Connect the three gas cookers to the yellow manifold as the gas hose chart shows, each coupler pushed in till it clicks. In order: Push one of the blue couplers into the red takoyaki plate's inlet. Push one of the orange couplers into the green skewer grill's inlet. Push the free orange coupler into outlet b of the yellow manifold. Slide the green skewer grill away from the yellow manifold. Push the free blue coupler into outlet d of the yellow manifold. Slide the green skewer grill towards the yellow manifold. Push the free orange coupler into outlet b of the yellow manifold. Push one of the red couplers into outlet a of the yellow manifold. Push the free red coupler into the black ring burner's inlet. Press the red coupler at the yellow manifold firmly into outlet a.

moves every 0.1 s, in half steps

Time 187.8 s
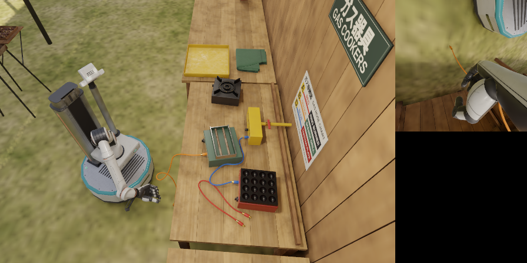C553 R425937427594530482489575565019t524538654i524595657m509562606r486557594l470556585e339817486

R500532500e498538504
R500526500e498534506
R500520500e498526504
R500512500e499516502
R499506502
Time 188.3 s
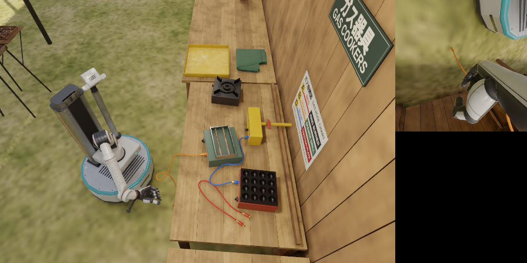C553 R425944427594530481489575565019t524538654i524595657m509562606r486557594l470556585e339825487

hold
hold
hold
R500500500
hold
R499510502503502499500t500501500i500499500
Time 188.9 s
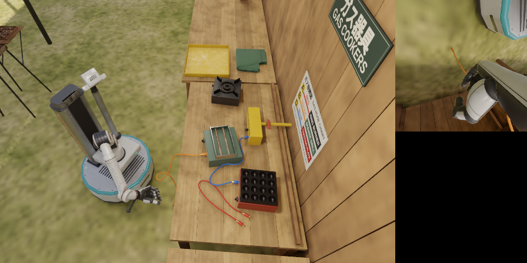C553 R425944427594530481489575566019t524538654i524595657m509562606r486557594l470556585e339825487

R501534507509504500500
R502558512514504502500t500502500
R502570516517506501500t500504499i500497499m500500498r500500498l500500498
R501582518520508500500t499500500i500499500m500499500r500500501l501500500
R498590519522510501500t500502499i500496499m500500498r500500499l500500499
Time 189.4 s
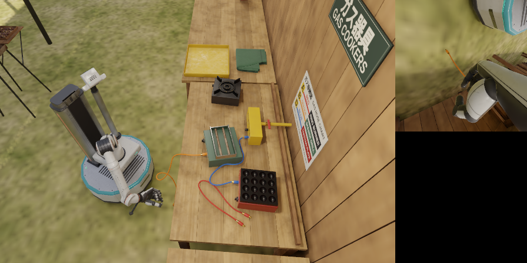C553 R425960430593533481492565576015t524541654i525593656m509562604r486557593l470556584e343833477

R497594523523510501500t500498500i499500500m500500501r500500501l500500501
R496594529523510501500t500501500i500498499m500501500r500500499l500500499
R495592533523510501500t500500501i500500501m500500502r500500501l500500501
R492590534521510502500m500500501
R488590532521510502500
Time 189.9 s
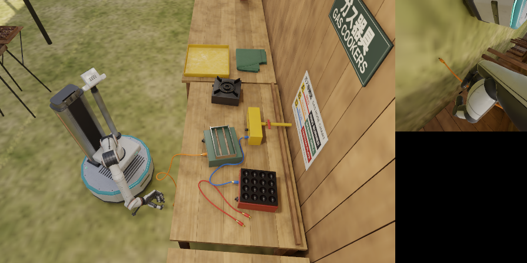C553 R424989439590539480500545589014t524541655i524592657m509562605r486557594l469556585e350850464

R487586534521510502500l501500500
R487588540522510505500
R487586545520510504500
R486584546520510504500
R485582550519512506500
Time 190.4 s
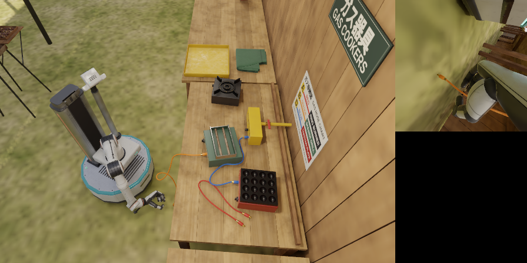C553 R421999450586546480508526596014t524541655i524592657m509562605r486557594l470556585e354869455

R488584552517510505500
R499584543514508504500
R509582534512506503500
R520572524508504501500
R526560516
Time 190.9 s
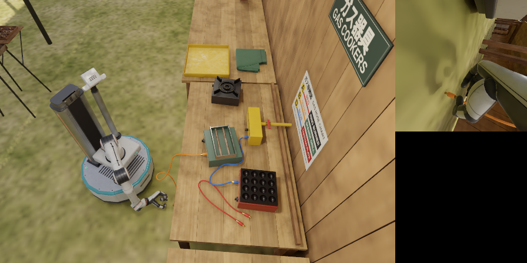C553 R423999460584551480514515598014t524541655i524592657m509562605r486557594l470556585e359891452

R525544509
R519528506
R510512502
R502502501
hold
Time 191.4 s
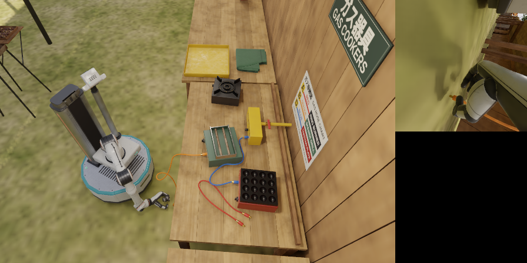C553 R426999461584551480514516598014t524541655i524592657m509562605r486557594l470556585e363898454

hold
hold
hold
R501498498
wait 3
R519504495499502502500
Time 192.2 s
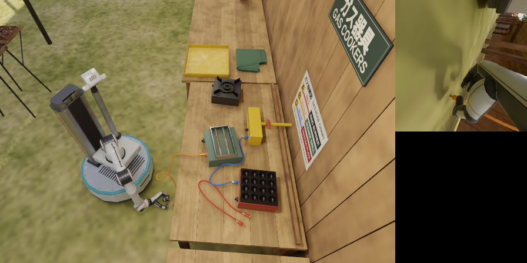C553 R426999461584551480513516598014t524541655i524592657m509562605r486557594l470556585e363898454

R539508491498502504500
R543508491
R538506493499500502500
R531506494
R523506497
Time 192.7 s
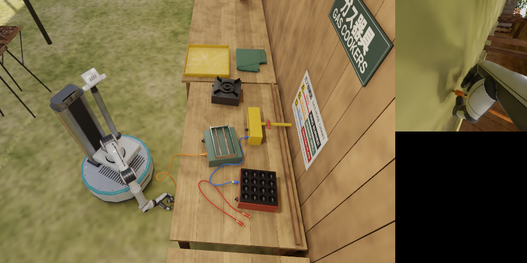C553 R436999458582553479514517598014t524541655i524592657m509562605r486557594l470556585e369900458

R519504497500500500500
R517502496
R510500498
hold
hold
Rt500505500i500494500
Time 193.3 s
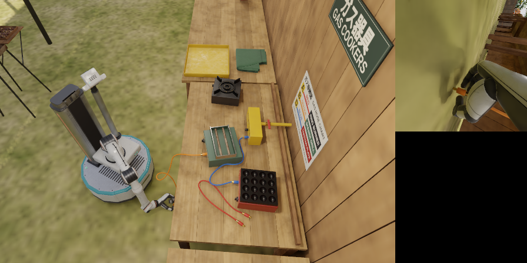C553 R440999458582553479514517598014t524541655i524592657m509562605r486557594l470556585e370902459

hold
Ri501494499
Rt500502500i501494499
Rt500502500i501494500
Rt500502500i500495500
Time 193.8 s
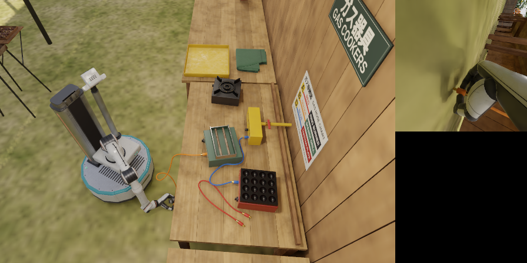C553 R440999458582553479514517598005t524546655i526583657m509562605r486557594l470556585e370902459

Rt500502498i500497498
Rt502509495i502492494m500500496r500500496l500500497
Rt502516492i503486491m500499495l501500496
Rt502517493i503485492m500500495r500500496
Rt502517493i503484492m500500495r500500496l501501496
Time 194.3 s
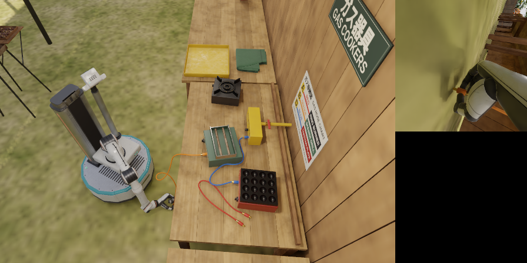C553 R440999458582553479514517598001t524549653i526581655m509561601r486557590l470556581e370902459

Rm500500495r500500496
Rm500500496r500501496l501501497
Rm500500496r500501496l500501497
Rm500500496r499501496l500501497
Rm500500496r499501496l500501497
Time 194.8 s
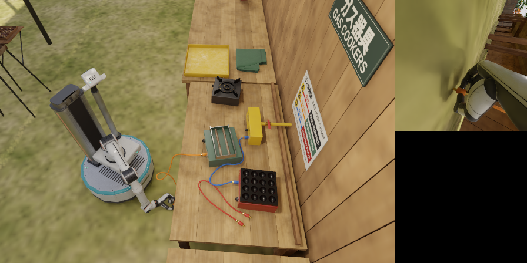C553 R440999458582553479514517598001t524549653i527581656m509561593r486558584l470558576e370902459

hold
Rm500502498r500502498l500501498
R499484497
R496460494
R498440490496498498500m500501499r499502498
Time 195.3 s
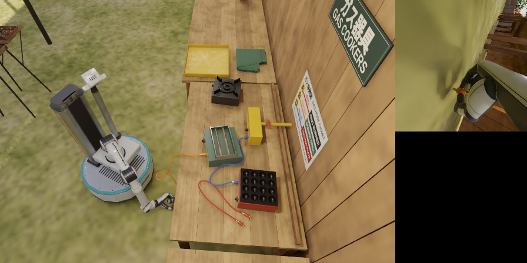C553 R439999457582553479514517598002t524549653i527581656m509563590r486560581l469559573e370898458

R499432487493496497500
R502422481487492494500
R503414473480488491500
R505410469474484491500
R504404465470482489500
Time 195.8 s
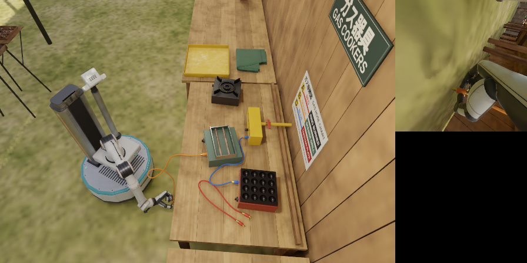C553 R440999452587544479507531595003t524549653i527581656m509564589r485561579l469559573e367878459

R504402465469482486500
R504402465471482487500
R504402465470482489500
R504404467468484488500
R504412471468484488500t504517493
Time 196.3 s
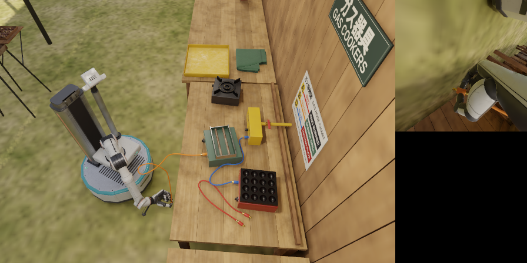C553 R441992442594529483497557582003t524549653i527581656m509564589r485561579l469559573e360858464

R504418476468484488500
R502432479469486491500
R499444482466488492500
R498454484466490494500
R498462490466490494500
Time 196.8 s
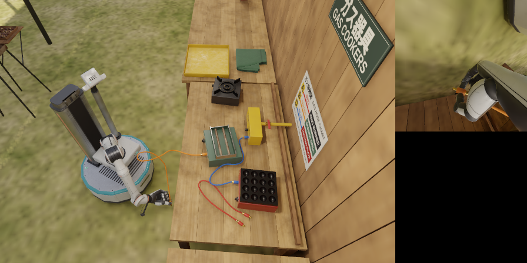C553 R441975437598516489493580559002t525549654i527581656m509564589r485561579l469559573e355845471

R499468493465490496500
R497470492465492496500
R497468492465492496500
R497466492465492496500
R499466493467492496500
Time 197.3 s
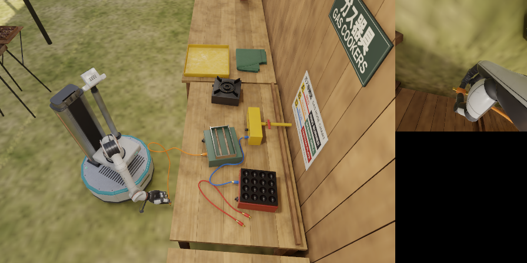C553 R441966434599509494493596528002t525549654i527581656m509564589r485561579l469559573e352838476

R499466493465492496500
R497466492465492496500
R497466492465492496500
R498466490466492494500
R497466492466492494500
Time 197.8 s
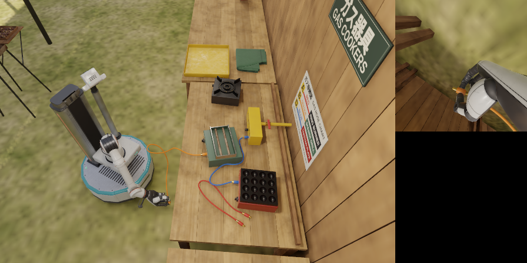C553 R440957432600503501497600494002t525549654i527581656m509564589r485561579l469559573e349832481

R499466493467492496500
R499466493467492496500
R499466493466492494500
R497468492466492494500
R497464492465492496500
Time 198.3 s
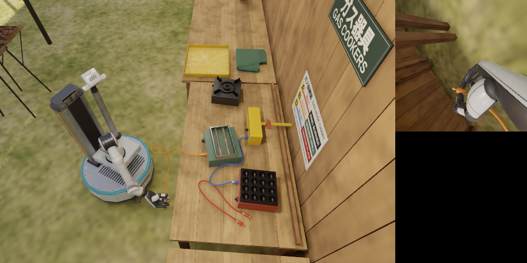C553 R440948430600500510503592462002t525549654i527581656m509564589r485561579l469559573e347829484

R498464490465492496500
R499462493466492494500
R498458495464492493500
R499452497464492493500
R501448498466492494500
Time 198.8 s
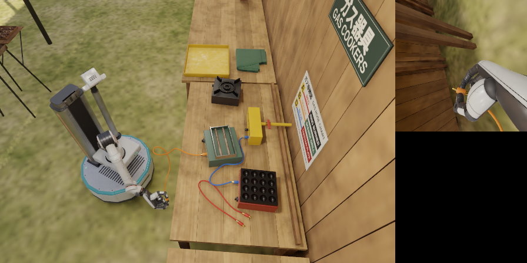C553 R440937428598500518512574433002t525549654i527581656m509564589r485561579l469559573e345826487

R503444499466492492500
R504442500465492491500
R504440500465492491500
R506436501466492492500
R504438500466492492500
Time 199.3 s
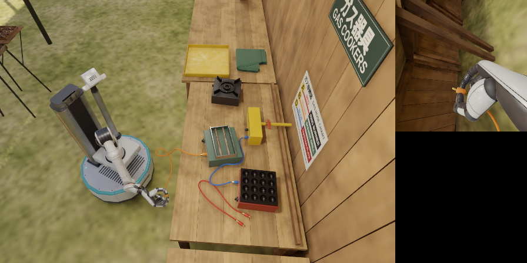C553 R441921428597501525522547414002t525549654i527581656m509564589r485561579l469559573e341823492

R504436500465492491500
R502438501466492492500
R502436501466492492500
R502440501468492493500
R502448501470492494500
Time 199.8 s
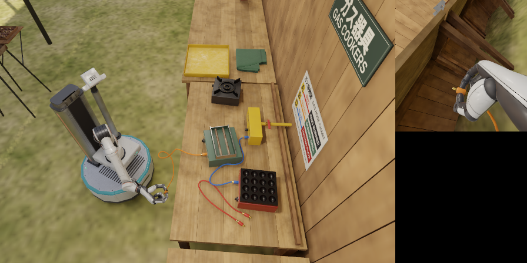C553 R442904428595505531530515406002t525549654i527581656m509564589r485561579l469559573e338820496

R502456501475494493500
R502466501481496494500
R502476501488496497500
hold
hold
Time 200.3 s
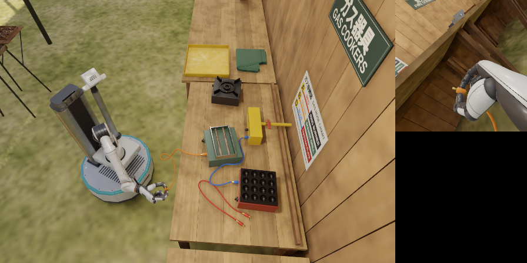C553 R442896428594507534534499406002t525549654i527581656m509564589r485561579l469559573e337819497

R500500500501500498500
hold
hold
Rt504516492
R497496501
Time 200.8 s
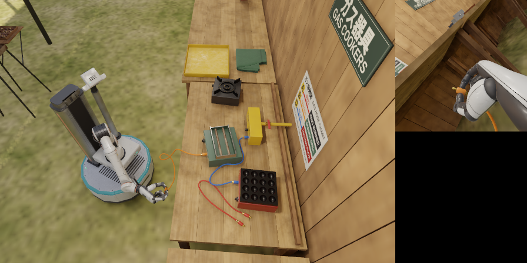C553 R442896428594506534534499406002t525549654i527581656m509564589r485561579l469559573e337819496

R497490501e499492502
R499482502e500484500
R500476500e500476500
R500472500e500472500
R499464502e500466500
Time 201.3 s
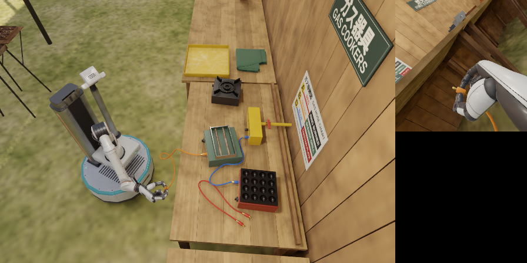C553 R442892428594506534534499406003t526549653i527581656m509564589r485561579l469559573e337815497

R499458502e499460502
R499452502e498456504
R500448500e498456506
R500452500e498458506
R497460501e499460502
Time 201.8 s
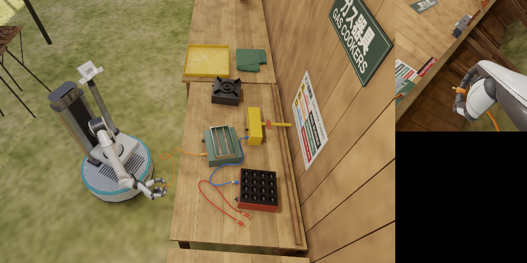C553 R442879428594506534534499406003t526549653i527581656m509564589r485561579l469559573e336803498

R497460501e500460500
R499458502e500458500
R500456500e500458500
R500460500e500460500
R499460502e500460500
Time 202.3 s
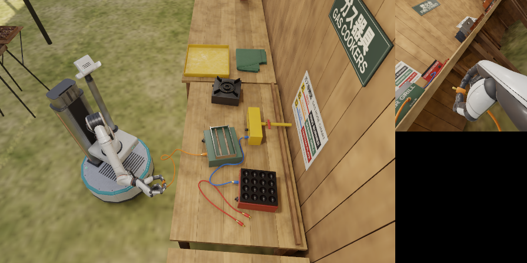C553 R442868428594506534534499406003t526549653i527581656m509564589r485561579l469559573e336792498

R499458502e500460500
R499460502e500460500
R500458500e499460502
R499458502e499460502
R497458501e500460500
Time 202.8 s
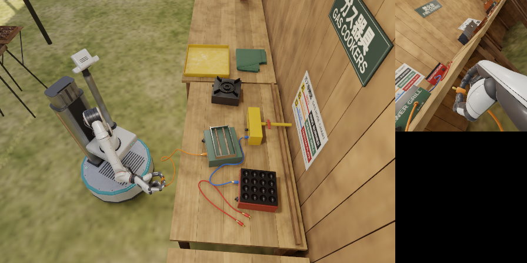C553 R442857428594506534534499406003t526549653i527581656m509564589r485561579l469559573e336781498

R497460501e501460498
R500460500e501460498
R500458500e499460502
R499460502e500460500
R499458502e499458502
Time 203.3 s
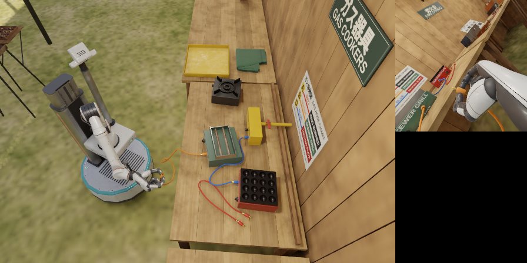C553 R442846428594506534534499406003t526549653i527581656m509564589r485561579l469559573e336770498

R499458502e499458502
R499458502e500460500
R497460501e500460500
R498456499e499458502
R500456500e500458500
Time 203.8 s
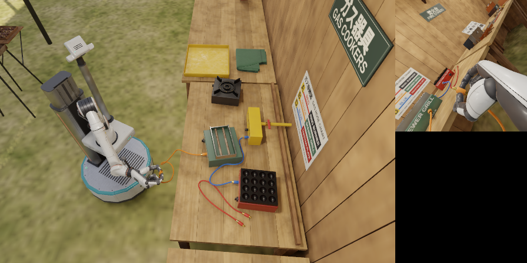C553 R442834428594506534534499406003t526549653i527581656m509564589r485561579l469559573e336759498

R499458502e499460502
R499460502e499460502
R497460501e500460500
R499460502e500460500
R499458502e499460502
